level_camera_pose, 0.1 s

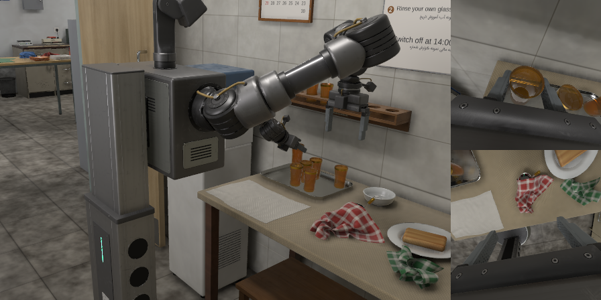R 369 352 1298, 0 100 0, 64 0 -77, 110. L 329 576 1835, 65 53 54, 63 0 -77, 53. Base. Camera 689, 1 31 95, 100 -2 0
R592588574500600500564500423110 L582644709565553554563500423053 B500500500

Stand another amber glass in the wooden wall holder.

L579634707566553554563500423050
